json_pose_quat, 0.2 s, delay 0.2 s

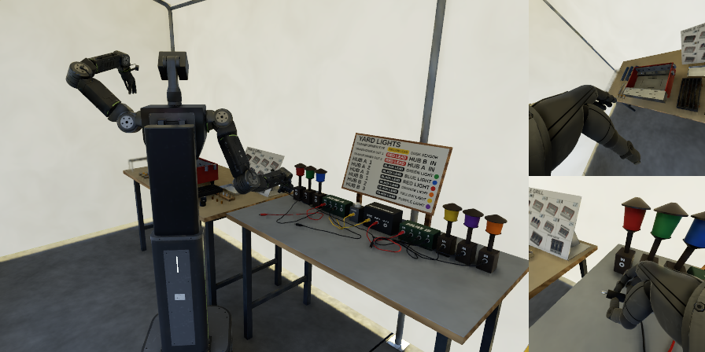R 298 -520 917, 42 35 -84, 64 -77 0, 3, tips 14 27 90, 17 47 92, 5 38 53, -8 36 47, -18 35 43. L 481 305 1464, 0 0 -100, -100 0 0, 81, tips 13 10 103, 18 -89 104, 3 -90 105, -11 -90 102, -24 -88 86. Base. Camera -1594 -290 1570, 96 -7 -28, -7 -100 0
{"right": {"position": [0.298, -0.520, 0.917], "rotation": [0.096, -0.901, -0.328, -0.266], "gripper": 0.003, "thumb": [0.014, 0.027, 0.090], "index": [0.017, 0.047, 0.092], "middle": [0.005, 0.038, 0.053], "ring": [-0.008, 0.036, 0.047], "little": [-0.018, 0.035, 0.043]}, "left": {"position": [0.481, 0.305, 1.464], "rotation": [0.001, 0.707, -0.707, 0.000], "gripper": 0.081, "thumb": [0.013, 0.010, 0.103], "index": [0.018, -0.089, 0.104], "middle": [0.003, -0.090, 0.105], "ring": [-0.011, -0.090, 0.102], "little": [-0.024, -0.088, 0.086]}, "base": [0.000, 0.000, 0.000]}

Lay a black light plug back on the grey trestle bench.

{"right": {"position": [0.297, -0.520, 0.917], "gripper": 0.000, "thumb": [0.016, 0.036, 0.086], "index": [0.017, 0.038, 0.087]}, "left": {"position": [0.480, 0.305, 1.465], "rotation": [0.000, 0.707, -0.707, 0.000]}, "base": [0.016, 0.010, -0.011]}
